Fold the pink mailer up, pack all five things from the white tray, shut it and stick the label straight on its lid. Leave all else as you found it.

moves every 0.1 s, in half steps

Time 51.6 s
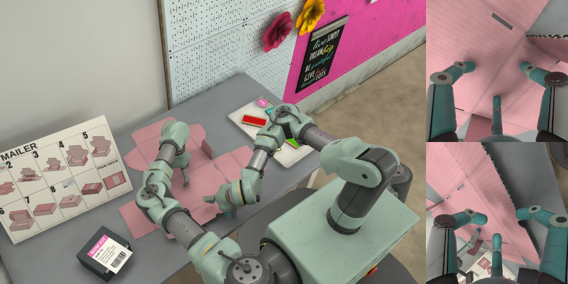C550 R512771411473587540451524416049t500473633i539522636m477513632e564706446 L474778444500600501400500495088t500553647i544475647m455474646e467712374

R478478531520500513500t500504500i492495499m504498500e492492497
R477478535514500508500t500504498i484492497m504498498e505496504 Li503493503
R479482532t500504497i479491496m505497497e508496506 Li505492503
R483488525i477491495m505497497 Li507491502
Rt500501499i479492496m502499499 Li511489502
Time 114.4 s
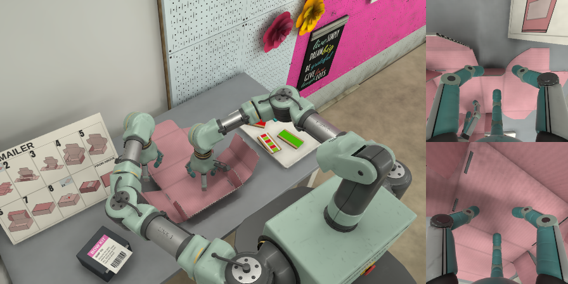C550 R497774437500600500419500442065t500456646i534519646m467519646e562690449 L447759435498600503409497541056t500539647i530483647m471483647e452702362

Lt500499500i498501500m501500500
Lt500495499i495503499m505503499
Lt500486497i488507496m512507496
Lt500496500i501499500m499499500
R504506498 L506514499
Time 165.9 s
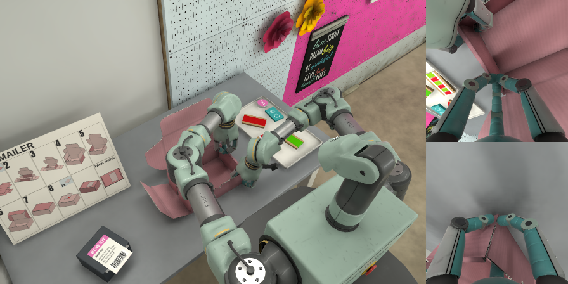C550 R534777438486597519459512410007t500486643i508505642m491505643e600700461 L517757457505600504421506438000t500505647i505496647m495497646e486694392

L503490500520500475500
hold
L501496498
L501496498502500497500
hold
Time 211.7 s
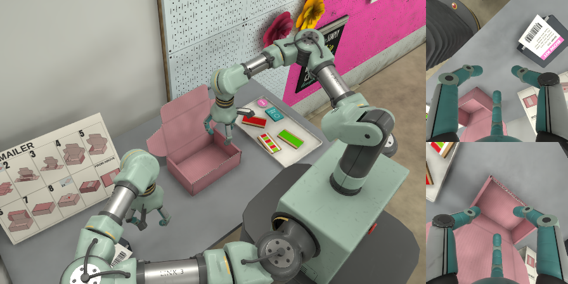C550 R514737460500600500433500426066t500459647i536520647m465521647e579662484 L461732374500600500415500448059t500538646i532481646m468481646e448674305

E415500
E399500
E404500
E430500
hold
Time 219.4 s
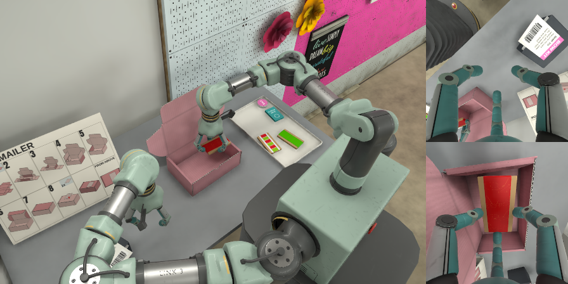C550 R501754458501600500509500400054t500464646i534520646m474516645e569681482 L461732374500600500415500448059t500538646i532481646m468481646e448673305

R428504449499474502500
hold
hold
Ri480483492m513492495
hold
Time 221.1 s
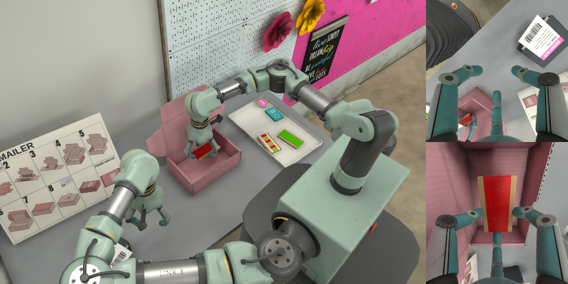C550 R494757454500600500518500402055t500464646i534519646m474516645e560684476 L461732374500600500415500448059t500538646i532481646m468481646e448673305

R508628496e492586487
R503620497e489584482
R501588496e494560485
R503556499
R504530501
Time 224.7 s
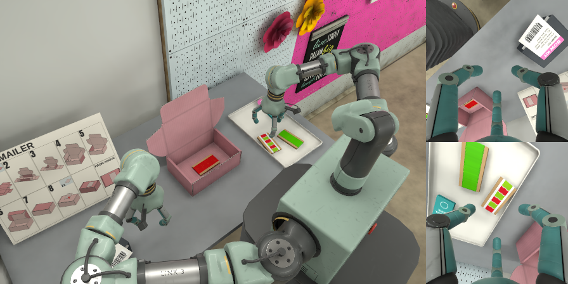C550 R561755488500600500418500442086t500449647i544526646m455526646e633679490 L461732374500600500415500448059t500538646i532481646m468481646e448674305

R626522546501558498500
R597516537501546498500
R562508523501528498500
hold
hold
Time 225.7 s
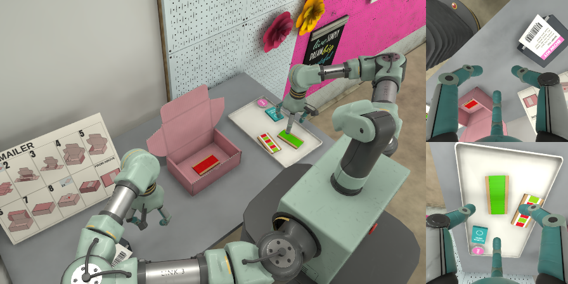C550 R583762497500600500403500474086t500449647i544526646m455526646e650682484 L461732374500600500415500448059t500538646i532481646m468481646e448674305

R511588499e478522510
R507590498
R503572499
R501552498t500504500i497498500m504498500
R498532499i494496500m506497500
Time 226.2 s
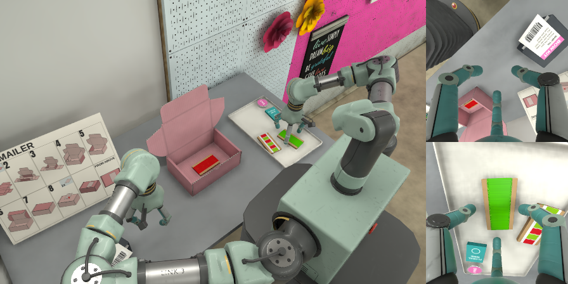C550 R584776497500600500403500474085t500450647i543525646m456525646e646686485 L461732374500600500415500448059t500538646i532481646m468481646e448674305

R497518497t500503500i497498500m503498500
R497508497t500505500i494496500m507496500
Rt500501500i501500500m500500501
hold
Rt500504500i497499500m503499500
Rt500512500i490495500m510494500
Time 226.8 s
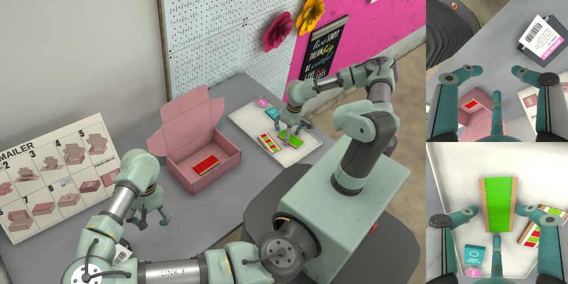C550 R583778497500600500403500474074t500455647i540522646m461522646e645687486 L461732374500600500415500448059t500538646i532481646m468481646e448674305

Rt500512500
Rt500512500i490495500m510494500
R503502499t500501500i500499500m507496500
Rt500507498i492494498m506497498
Rt500513496i484489495m513493495
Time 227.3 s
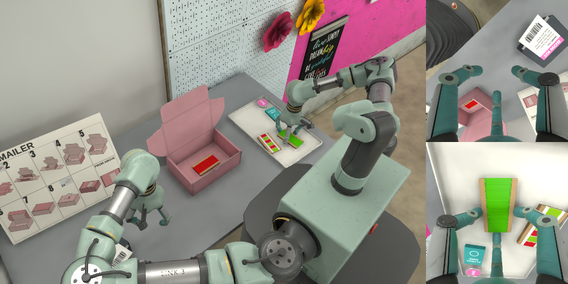C550 R583778497500600500403500474059t500463647i535521647m470517647e645687486 L461732374500600500415500448059t500538646i532481646m468481646e448674305

Rt500519494i477486492m518490492
Rm515492494
Ri480485492m512493495
Ri481485493
R501500498i481484493
R501494498
R501480498
R501448496i481483493
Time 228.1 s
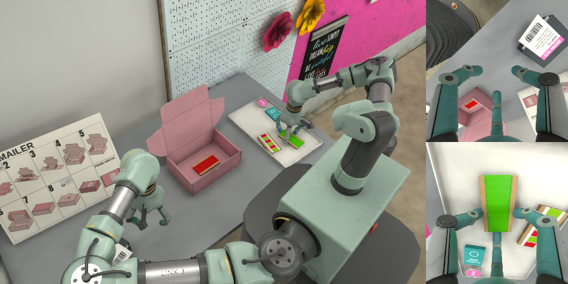C550 R583778497500600500403500474053t500464646i533521646m474515645e645687486 L461732374500600500415500448059t500538646i532481646m468481646e448674305

R497410495500498500500
R483376488500492500500i482482493m512494496
R461362479500482500500
R417382464500464500500
R377416451500446500500e387458536
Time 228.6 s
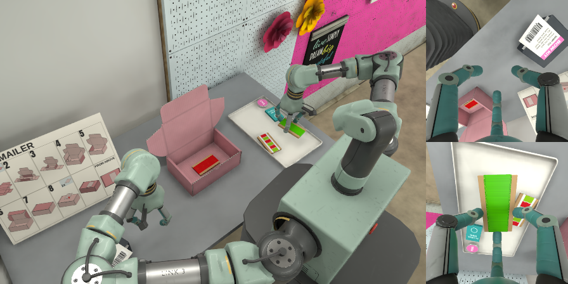C550 R578757495499600500406499467053t500464646i533520646m475515645e646680486 L461732374500600500415500448059t500538646i532481646m468481646e448674305

R346452443501432498500i481482492m511493496e347464542
R333474438501426498500e328472536
R332486436500422500500
R335490431500422500500i482481492
R340494422499420502500m510494497
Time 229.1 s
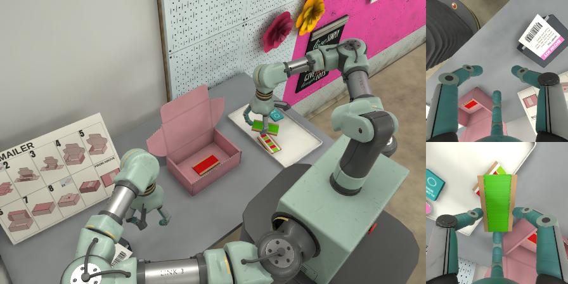C550 R547751484501600500433500426053t500464646i534520646m475515645e615675492 L461732374500600500415500448059t500538646i532481646m468481646e448674305

R344500412499420502500
R344508404499420502500
R346512398499420502500
R350510400499420502500
R359506405499424502500m508494497
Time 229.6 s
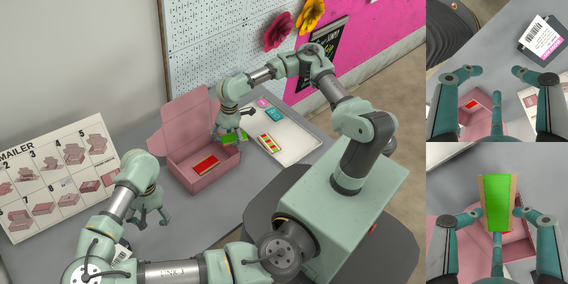C550 R516753466501600500481500402053t500464646i534519646m475515645e581678487 L461732374500600500415500448059t500538646i532481646m468481646e448674305

R377504415499432502500
R396502426499444502500
R433500448501462503500
R465500472
Rt501517494m507494497
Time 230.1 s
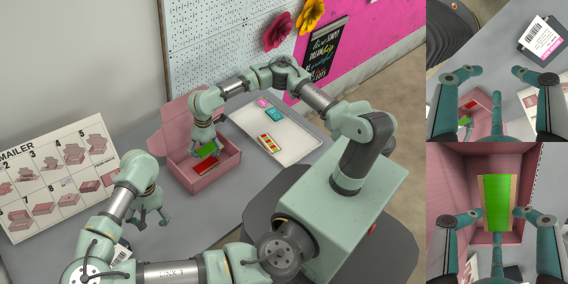C550 R496754453500600500517500401053t500464646i534519646m475515645e562682477 L461732374500600500415500448059t500538646i532481646m468481646e448674305

hold
Rt501517494i482481492m506495498
R503496499
hold
hold
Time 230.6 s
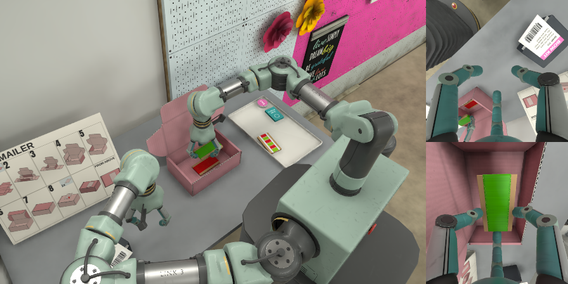C550 R496754453500600500518500402054t500464646i534519646m475515645e561682477 L461732374500600500415500448059t500538646i532481646m468481646e448674305

hold
hold
Rt501518495m505495499
hold
R503496499
hold
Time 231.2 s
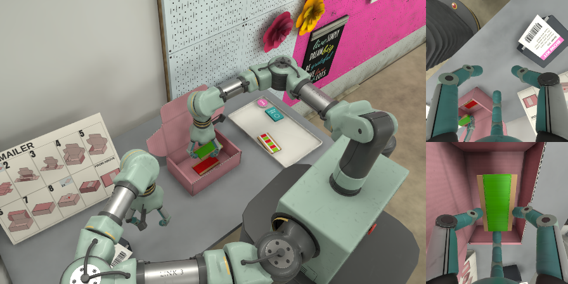C550 R496754453500600500518500402054t500464646i534519646m474515646e561682477 L461732374500600500415500448059t500538646i532481646m468481646e448674305

hold
R502544501
R499590502
R502618501
R502612501
R503582499500500500500
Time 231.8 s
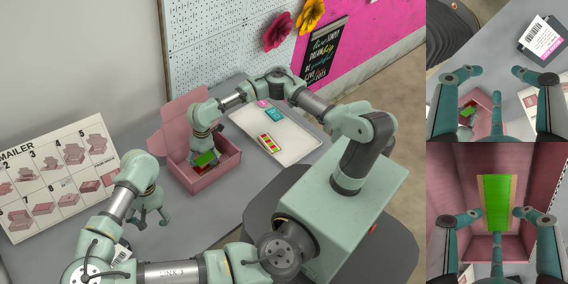C550 R495769453500600500518500402054t500464646i534519646m474515646e560693476 L461732374500600500415500448059t500538646i532481646m468481646e448674305

R503554499
R503528497
R503514499t501513496i486485494m504496498
Rt500505499i495495499m501499500
Rt500499500i501500500m499500500
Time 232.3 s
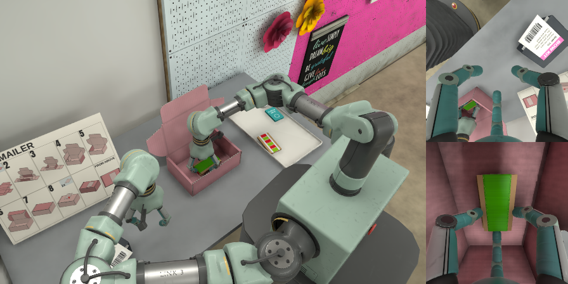C550 R495776453500600500518500402054t500463646i534519646m474515646e560698475 L461732374500600500415500448059t500538646i532481646m468481646e448674305

Rt500498500i502501500m498501500
Rt500497500i503501500m497502500
Rt500496500i503502500m496502500
Rt500491500i508504500m487507500
Rt500493500i506504500m488507500
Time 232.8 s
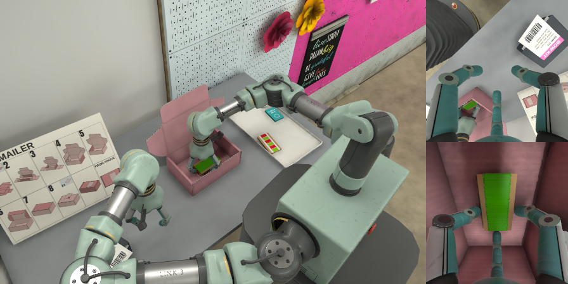C550 R495776453500600500518500402063t500459647i537521646m470517646e560698474 L461732374500600500415500448059t500538646i532481646m468481646e448674305

Rt500496500i502501500
hold
hold
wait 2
R503496499
R503488499
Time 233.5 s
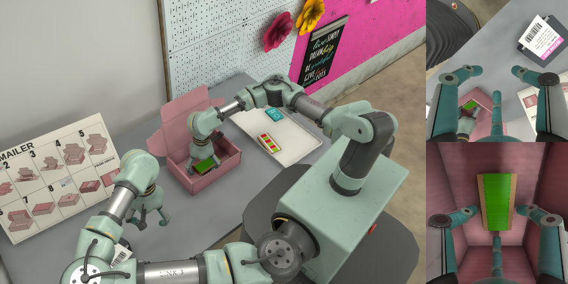C550 R495776453500600500518500402078t500453647i541523646m460523646e560698474 L461732374500600500415500448059t500538646i532481646m468481646e448674305

R503454499
R506414502t500496500i503502500m496503500
R527376513499502502500t500487500i511506500m489507500
R553362530499502504500t500480500i518510500m482510500
R592388558496506505500t500476500i522513500m478513500
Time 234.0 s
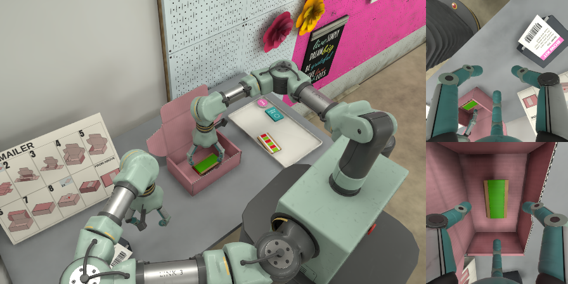C550 R499758455499600500517500401108t500438647i553531647m447531647e563687478 L461732374500600500415500448059t500538646i532481646m468481646e448674305

R627426582496508505500t500482500i517510500m483510500
R649462596494510506500t500489500m490506500
R658482601494510506500t500495500
R662496596493512508500
R663506586492514510500
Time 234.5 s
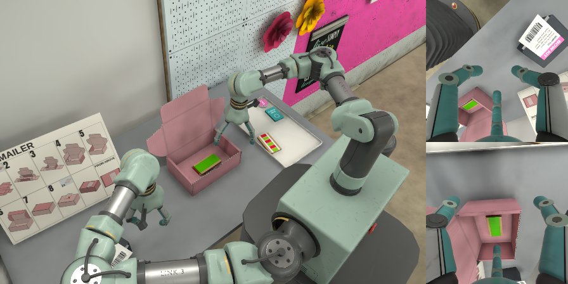C550 R524751472494600497511497401139t500422647i567539647m433539647e596683491 L461732374500600500415500448059t500538646i532481646m468481646e448674305

R660518570492516510500e691518508
R651528554492516512500t500501500
R625530537492514510500
R597528524493512508500
R561518512
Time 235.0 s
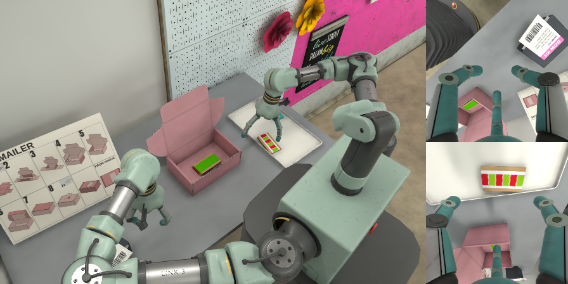C550 R553757483485599492501492400139t500423647i567539647m433539647e629687491 L461732374500600500415500448059t500538646i532481646m468481646e448674305

hold
hold
hold
hold
hold
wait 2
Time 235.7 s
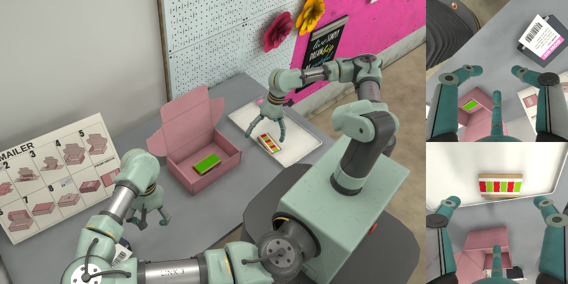C550 R555758484485599492500491400139t500423647i567539647m433539647e634687489 L461732374500600500415500448059t500538646i532481646m468481646e448674305

R501498498
R499500497
hold
hold
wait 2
R500530494500504500500
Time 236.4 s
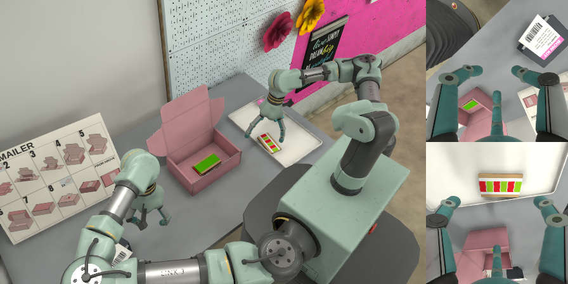C550 R555758484485599492500492400139t500423647i567539647m433539647e633687490 L461732374500600500415500448059t500538646i532481646m468481646e448674305

R499562491
R497588491500506500500
R496592492
R498576493
R500554494t500504500i497498500m503498500
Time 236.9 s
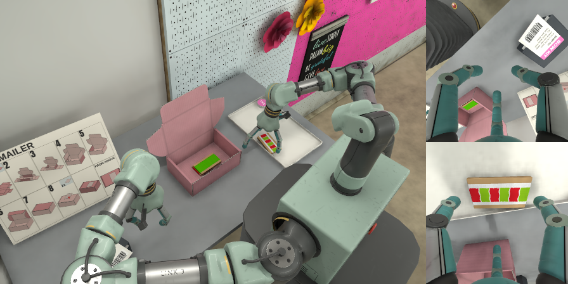C550 R554774482485599492497491400139t500423647i567538647m433539647e631695489 L461732374500600500415500448059t500538646i532481646m468481646e448674305

R501530496t500504501i494497502m506497502
R505516497t500502500i498499500m502499500
R506508500t500508499i493496499m508496499
R508502501t500509499i492496499m508495499
R508502501t500509499i491494499m509495499
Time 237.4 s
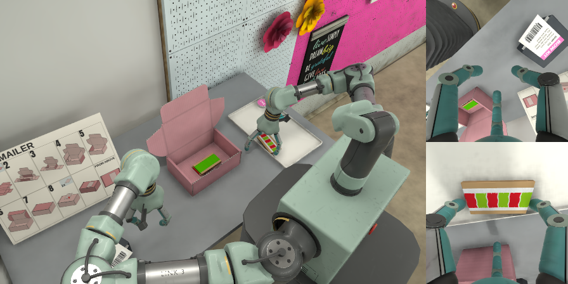C550 R555777482485599492497492400121t500431646i560535646m442534647e631697489 L461732374500600500415500448059t500538646i532481646m468481646e448674305

Rt500508500i489493500m510494500
Rt500502501i499498501m501499501
Rt500502502i492494502m507496501
Rt500509502i483488501m514492500
Rt500515502i477484500m521488499
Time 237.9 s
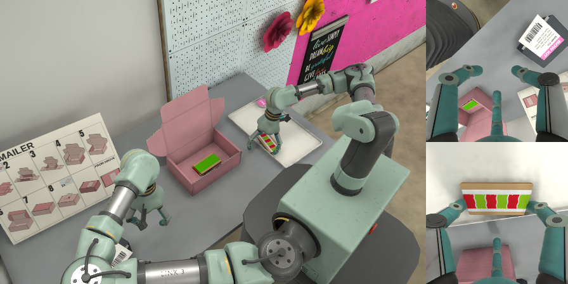C550 R555777482485599492497492400107t500434647i554533647m453527647e631697489 L461732374500600500415500448059t500538646i532481646m468481646e448674305

R501500498499500502500t500516501
R501494498t500524498i474480497m516491496
R499482496t500525498i474479496m511494496
R501446496t500523498i476476496m507496497
R502406494t500514500i488477499m494503502
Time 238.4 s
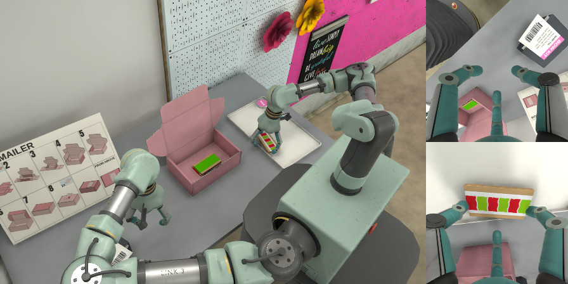C550 R555773482484598492497491400085t500438646i547538646m475514643e632696489 L461732374500600500415500448059t500538646i532481646m468481646e448674305

R490370491500504500500t500508500i496481500m486508503
R469358486500510500500t499507501i497484501m485509503
R418386475500518500500t500507501i496487501m488507502e422446518
R371430464501526498500t500507501i495489501m493504501e360460521
R335470450501528498500t500512501i491486500m500499500e322478515
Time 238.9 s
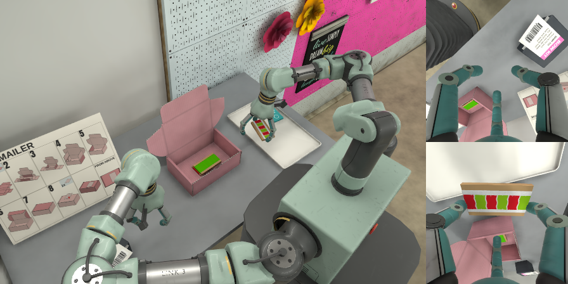C550 R542752478484598494487491401102t500435646i553534646m458524647e624685491 L461732374500600500415500448059t500538646i532481646m468481646e448674305

R320494438501526498500t500517500i484482499m509495498e301488502
R322498426500522500500t500523500i476478497m517490496
R332498417499518502500i476477497
R344498410499516502500t499520500i480477498m506496499
R354498412501514503500t499516500i488478499m496503501
